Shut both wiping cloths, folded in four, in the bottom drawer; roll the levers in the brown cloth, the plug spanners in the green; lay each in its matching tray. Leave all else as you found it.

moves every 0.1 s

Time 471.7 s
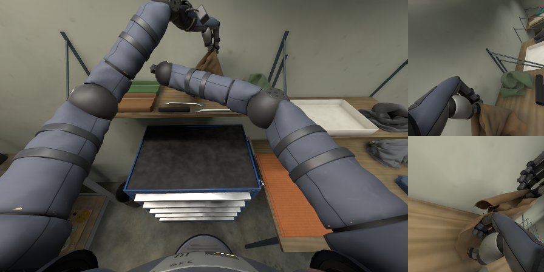C548 R487582392521594528556465575027t515526624i521568625m504568625r487568622l472570609e532548316 L504541397528592527434539436000t514459625i522448626m504449626r487453621l472451609e429546318 E500549

R496500503503499497500
R497500502503500498500
R498500502502500499500
R499500501501499499500
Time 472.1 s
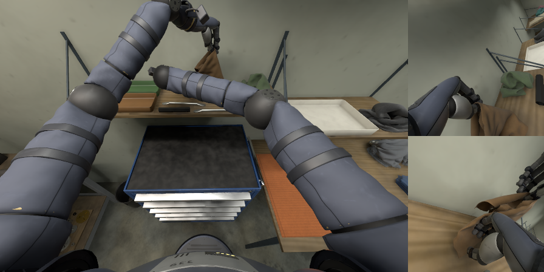C548 R486582393523592532554460574027t515526624i521568625m504568625r487568622l472570609e530548316 L504541397528592527434539436000t514459625i522448626m504449626r487453621l472451609e429546318 E500549

hold
hold
hold
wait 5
Rt500505500i500497500m500496500r500495500l500496500
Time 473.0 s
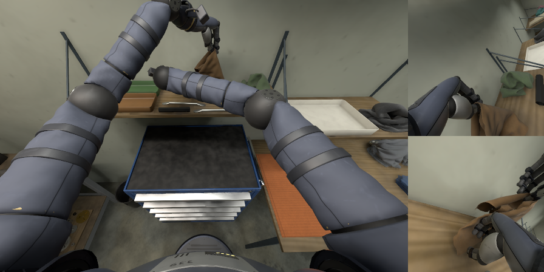C548 R486582393524591533553460574027t515526624i521568625m504568625r487568622l472570609e530548316 L504541397528592527434539436000t514459625i522448626m504449626r487453621l472451609e429546318 E500549

Ri500496500m500495500r500494500l500495500
Rt500505500i500496500m500495500r500494500l500495500
Rt500505500i500496500m500495500r500494500l500494500
Rt500504500i500496500m500495500r500494500l500494500
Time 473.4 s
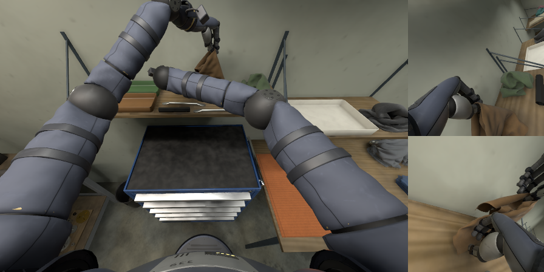C548 R486582393524591533553460574014t515533625i521563625m504561625r487560622l472563610e530548316 L504541397528592527434539436000t514459625i522448626m504449626r487453621l472451609e429546318 E500549

Rt500505500i500496500m500495500l500494500
Rt500504500i500495500m500496500
Ri500495500
Rt500503499i500499500r500496500l501497500
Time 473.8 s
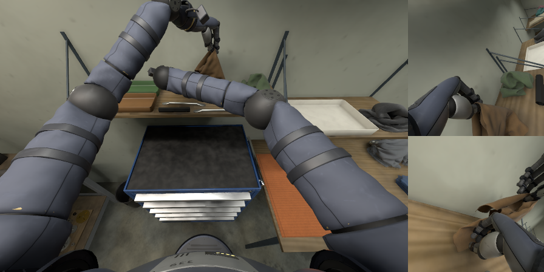C548 R486582393524591533553460574005t516537625i521557625m504556625r487557622l472558609e530548316 L504541397528592527434539436000t514459625i522448626m504449626r487453621l472451609e429546318 E500549

Rt500510497i500496499m500497499r500495500l500496500
Rt499500500i500499500m500499500r500501500l500501500
hold
hold
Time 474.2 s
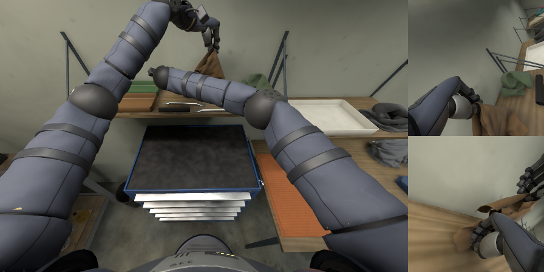C548 R486582393524591533553460574002t515539624i521556625m504555625r487556622l472558610e530548316 L504541397528592527434539436000t514459625i522448626m504449626r487453621l472451609e429546318 E500549

R499499499m500501500
R497499499
R496499500
R495500501
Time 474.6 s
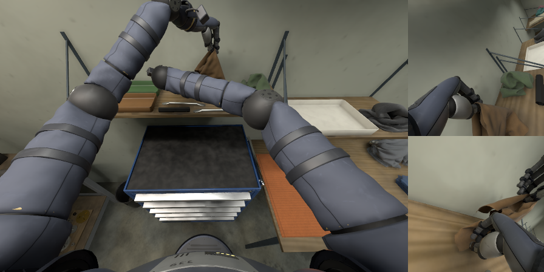C548 R485582393524591533553460574003t515538624i521556625m504556625r487557622l472558610e529548315 L504541397528592527434539436000t514459625i522448626m504449626r487453621l472451609e429546318 E500549

R494501502
R495502502
R496502502
R498502502
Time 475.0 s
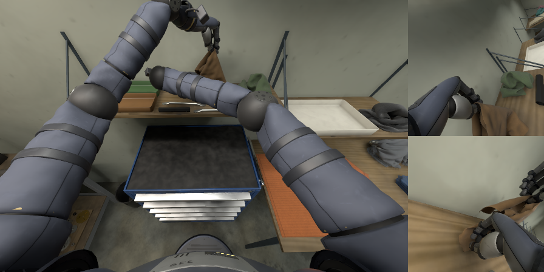C548 R482583394524591533553460574003t515538624i521556625m504556625r487557622l472558610e526549315 L504541397528592527434539436000t514459625i522448626m504449626r487453621l472451609e429546318 E500549

hold
hold
hold
hold
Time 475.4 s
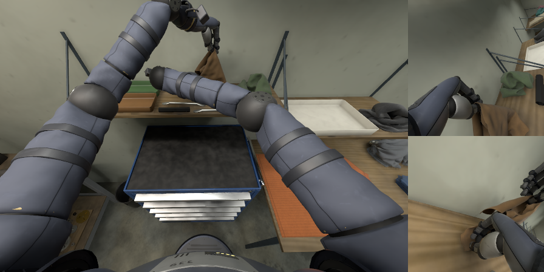C548 R482583394524591533553460574003t515538624i521556625m504556625r487557622l472558610e525549314 L504541397528592527434539436000t514459625i522448626m504449626r487453621l472451609e429546318 E500549

hold
hold
hold
R500499500 L499500501
L498501503499500501500
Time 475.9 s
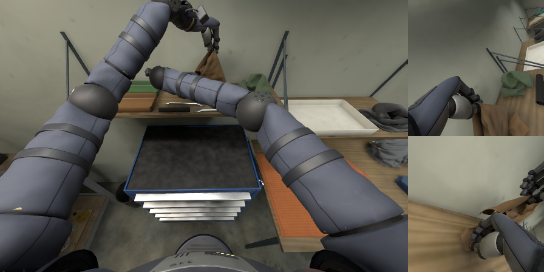C548 R482583394524591533553460574003t515538624i521556625m504556625r487557622l472558610e525549314 L504541398527592527434538436000t514459625i522448626m504449626r487453621l472451609e429546318 E500549

R500499501 L497502505498500502500
R500500501 L497503506498500502500
R500500502 L496503507497500503500
R500500502 L494504508497500503500
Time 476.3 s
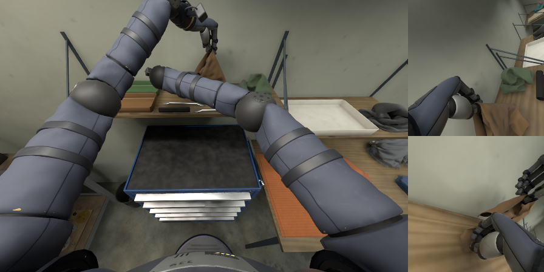C548 R482583395524591533553460574003t515538624i521556625m504556625r487557622l472558610e525549314 L502543400524594523432533434000t514459625i522448626m504449626r487453621l472451609e432544318 E500549

R500500501 L494504508497500503500
R500500501 L493505508497500503500
R500500501 L494504507498500503500
R500501501 L494505506498500503500
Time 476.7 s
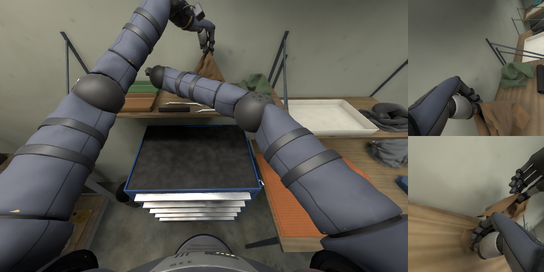C548 R482583396524591533553460574003t515538624i521556625m504556625r487557622l472558610e524549314 L499545404520596519431528433000t514459625i522448626m504449626r487453621l472451609e435541318 E500549

R500501501 L496505505
R501500501 L497504503499500502500
hold
hold
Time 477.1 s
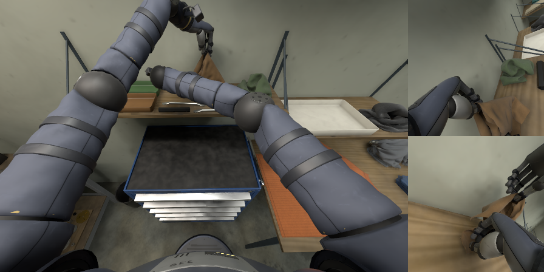C548 R482583396524591533553460574003t515538624i521556625m504556625r487557622l472558610e524549314 L498546405518597518430525433000t514459625i522448626m504449626r487453621l472451609e438539318 E500549

hold
hold
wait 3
R500500500
hold
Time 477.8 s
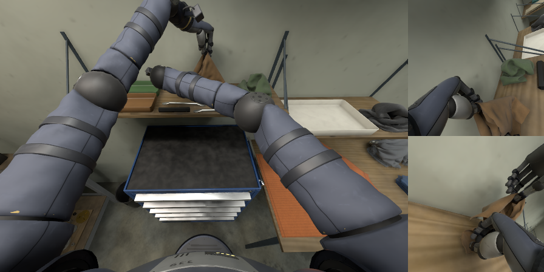C548 R482583396524591533553460574003t515538624i521556625m504556625r487557622l472558610e524549314 L498546405518597518430525433000t514459625i522448626m504449626r487453621l472451609e437539318 E500549

hold
R500501500
hold
R500502500
hold
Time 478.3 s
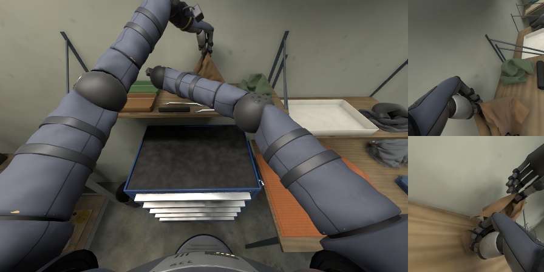C548 R482583396524591533553460574003t515538624i521556625m504556625r487557622l472558610e523549314 L498546405518597518430525433000t514459625i522448626m504449626r487453621l472451609e437539318 E500549

R501501500
R501501501
hold
R500501500
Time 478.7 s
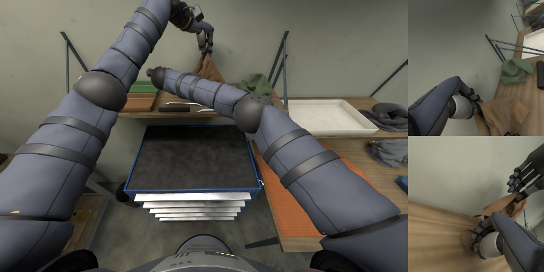C548 R483584397524591533553460574003t515538624i521556625m504556625r487557622l472558610e523550314 L498546405518597518430525433000t514459625i522448626m504449626r487453621l472451609e437539318 E500549

hold
hold
hold
R501500500t500493500i500507500m500507500r500506500l500507500
R501501500499500501500t500486500i500514500m500513500r500514500l501510500
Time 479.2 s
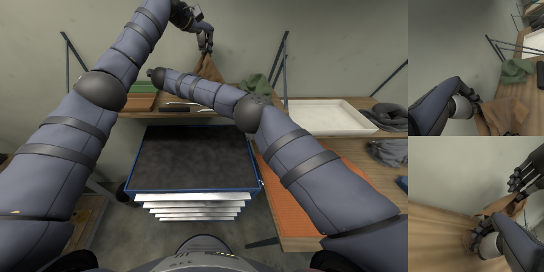C548 R483584397524591533553460574009t515535624i521560625m504560625r487560622l472562610e523550314 L498546405518597518430525433000t514459625i522448626m504449626r487453621l472451609e437539318 E500549

R502501500498500501500m500513500l501509500
R502502500497500502500t500487500l500508500
R501502500497499502500t500488501m500503500
R501502500496499503500t500488501
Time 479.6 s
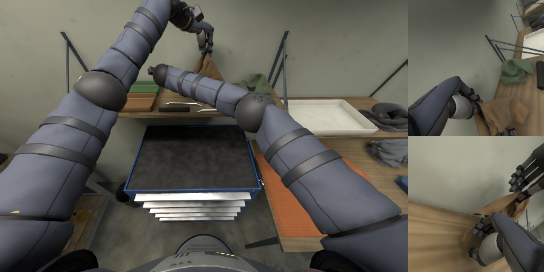C548 R483584397521593529554464576027t515528623i521570625m504570625r487571622l472572610e524550314 L498546405518597518430525433000t514459625i522448626m504449626r487453621l472451609e437539318 E500549

R501502499496499503500t500488501 L500500501
R502503499496499502500t500489502
R501503499496499502500r500499500l500499500
R501502499496499503500t499501501i500497500m500499500r500494500l500495500
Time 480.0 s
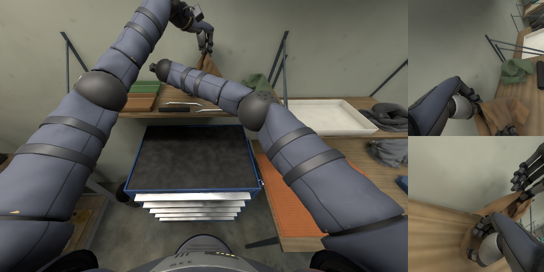C548 R484584396517596524554470579031t516524624i521570625m504570625r487570622l472572610e526549315 L498546405518597518430525433000t514459625i522448626m504449626r487453621l472451609e438539318 E500549

R502502499495499503500t499509499i500494499m500497500
R502502500496499503500t500513497i500492498m500496499
R502501500496499502500t500509498i500495499r500497499l500497500
R502500500496499502500t499492502i500506501m500502501r500503500l500502500
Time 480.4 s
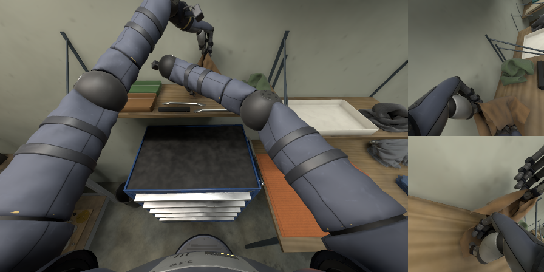C548 R485585396513597518554478581014t516535622i521563624m504566624r487564622l472566610e528549315 L498546405518597518430525433000t514459625i522448626m504449626r487453621l472451609e438539318 E500549

R502500499496499503500r500506500l500506500
R502501499496499503500i500506501m500503501
R502502500496499503500t500494501
R502502500496499503500t500494500
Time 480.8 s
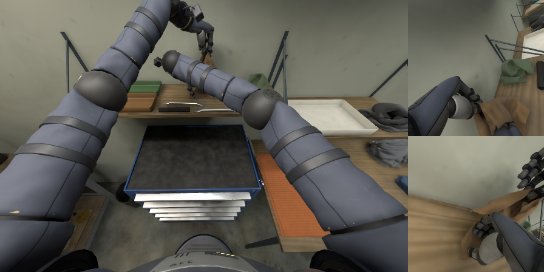C548 R485585396508599513554485583028t515527624i521569625m504570626r487570622l472573610e529548316 L498546405518597518430525433000t514459625i522448626m504449626r487453621l472451609e438539318 E500549

R502502500496499502500
R502501500496499502500t499494501
R502501500496499502500
R502501499497500502500
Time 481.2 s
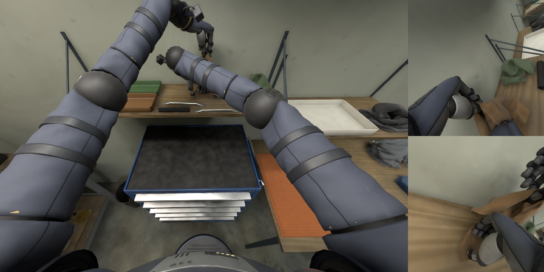C548 R486585395505600508553491584031t516523624i521569625m504570626r487570622l472573610e530548316 L498546405518597518430525433000t514459625i522448626m504449626r487453621l472451609e438539318 E500549

R502501499497500502500
R501501500498499502500t499497500
R501501500499499501500t499498500
hold
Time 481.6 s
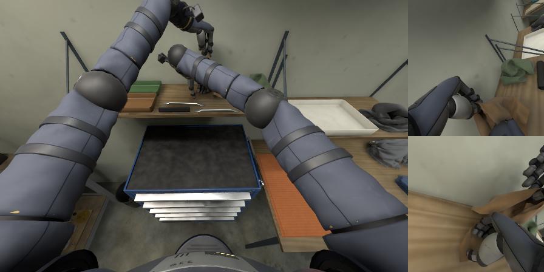C548 R486585395502600505552495585033t515522625i521569625m504570626r487570622l472573610e530548316 L498546405518597518430525433000t514459625i522448626m504449626r487453621l472451609e438539318 E500549

Rt499499500
Ri501501500
R500501500
Rt499500500
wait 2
Rt499500500
R500502500i499501500
Rt499501500
Ri499501501
R501503501
Ri500499500
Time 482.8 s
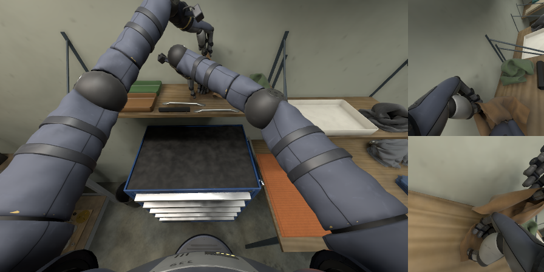C548 R486585395502600505552495585032t514523624i520570626m504570626r487570622l472573610e531548316 L498546405518597518430525433000t514459625i522448626m504449626r487453621l472451609e438539318 E500549

hold
Rt500500501
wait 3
Rt500508500i500495500m500494500r500494500l500496500
Rt500508499
Rt500508499i500495500m500494500r500494500l501495499
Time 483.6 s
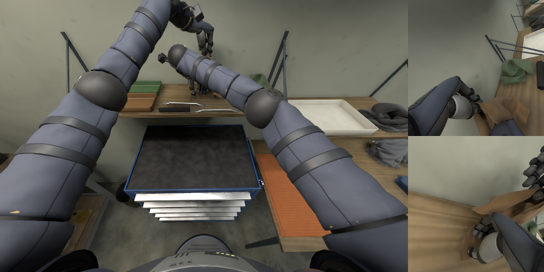C548 R486585395502600504552495585022t515528625i521566625m504565626r487566622l472570610e531548316 L498546405518597518430525433000t514459625i522448626m504449626r487453621l472451609e438539318 E500549

R501503501t500507499i500495500m500494500r500494500l501494500
Ri500495500m500494500r500494500l500494500
Ri500494500m500494500r500494500l500495500
Rt501503500i500494500m500494500r500494500l500494500
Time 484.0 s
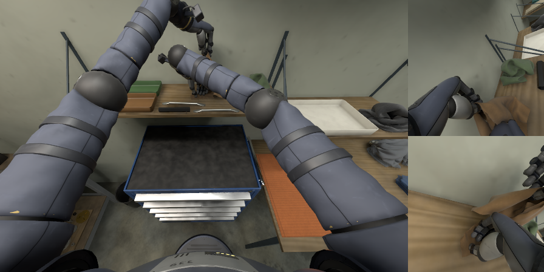C548 R486585395502600505552495585010t514534624i521560626m504558626r487559622l472563609e531548316 L498546405518597518430525433000t514459625i522448626m504449626r487453621l472451609e438539318 E500549

R500503501t501503501i500494500m500494500r500494500l500494500
Rt500504500i500494499m500494499r500494500l500495500
Rt500505500i500494499m500494499r500494499l500494500
Rt500506500i500495500m500494500r500494499l500494500
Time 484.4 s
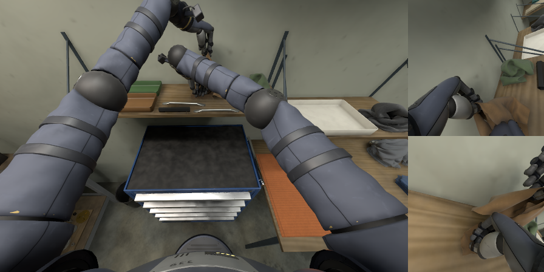C548 R486585395502600505552495585000t515537625i521553625m504552625r487552622l472557609e530548316 L498546405518597518430525433000t514459625i522448626m504449626r487453621l472451609e438539319 E500549

Rt500505500i500496500l500494500
Rt501506500i500495499m500497500l501495500
Rt501507499
Rt501505498m500498499
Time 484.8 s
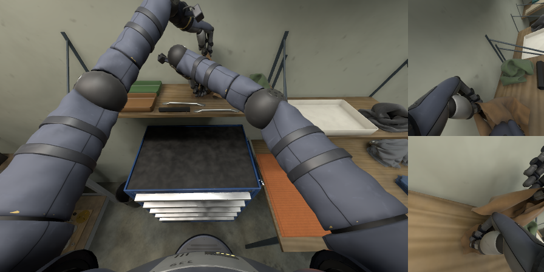C548 R486585395502600505552495585000t514541626i521550626m504548626r487547621l473549610e530548316 L498546405518597518430525433000t514459625i522448626m504449626r487453621l472451609e438539318 E500549

Rt501510496i500494498m500497498
Rt502513495i499492497m501496498
R501503501
hold
hold
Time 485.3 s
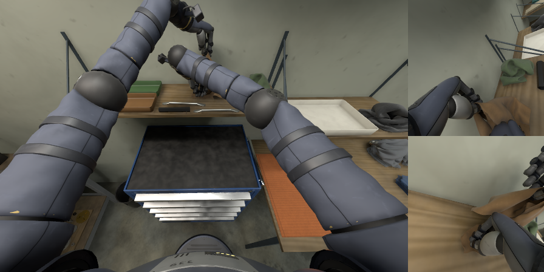C548 R486585395502600505552495585000t514542625i521550625m505546625r487547621l473549610e531548316 L498546405518597518430525433000t514459625i522448626m504449626r487453621l472451609e438539318 E500549

hold
Rt502510497i500494498m500499499r500501501l499501500
R503502500t501499499i501507502m499507500r499510502l498507501
R505502499499500500500t501484500i501517501m499522501r499516501l498520501
R506502498t501481501i501522500m500521501r499523500l499523500
R507501496t500477500i499520498m500514499r501518500l501519499
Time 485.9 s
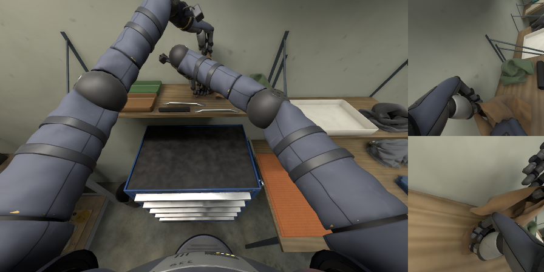C548 R488585395502600504552495585015t516533624i522563627m504564626r486563623l471566611e533548316 L498546405518597518430525433000t514459625i522448626m504449626r487453621l472451609e438539318 E500549

R507501495t499480499i499514498m500510499r501511499l502509499
R507501496t499483499i498508499l502504499
R505501497499501500500t499488499
R503501498t499493500
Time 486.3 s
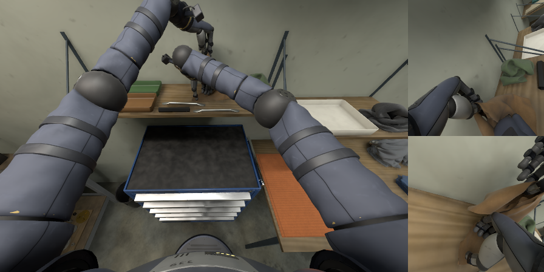C548 R490585393502600503553496585045t516515623i520576625m504573625r487574622l473576609e537549317 L498546405518597518430525433000t514459625i522448626m504449626r487453621l472451609e438539318 E500549

R501501499500500500500t499502501i501502500m500499500r500496500l500497500
Rt500510501i501498501
Rt500514499i501496500m500498499
Rt500512499
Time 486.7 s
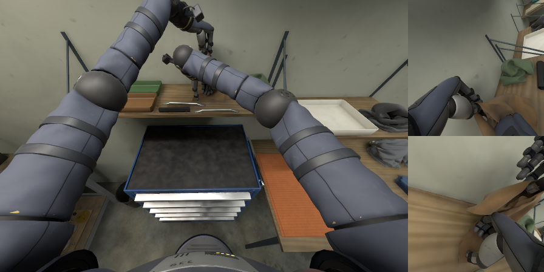C548 R491585393502600503553496585037t515521624i521575625m504572625r487570622l473573609e538549318 L498546405518597518430525433000t514459625i522448626m504449626r487453621l472451609e438539318 E500549

Rt500508499i500496500m500497500r500499500l500498500
Rt500502500i500498500r500498500l500497500
Rt500499501r500497500l500497500
Rm500499500r500497500l500497500
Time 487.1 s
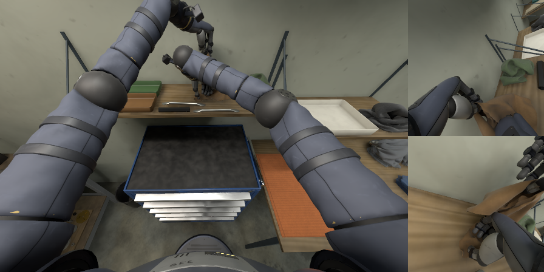C548 R491585393502600503553496585028t515528623i521572625m504569625r487568622l473570609e537549317 L498546405518597518430525433000t514459625i522448626m504449626r487453621l472451609e438539318 E500549

R500501500t500498501
R500503500m500499500r500498500l500498500
hold
R500504500t500497501
Rl500499500
hold
R500505501
Rr500499500
hold
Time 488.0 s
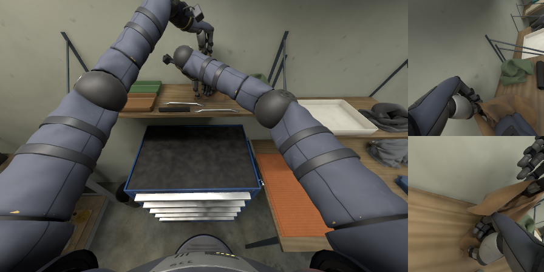C548 R491585393502600504553496585027t516528624i521572625m504568625r487565621l472567609e538550318 L498546405518597518430525433000t514459625i522448626m504449626r487453621l472451609e438539318 E500549

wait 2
R500505501499500500500
R500505501498500501500
R500504501498500501500
hold
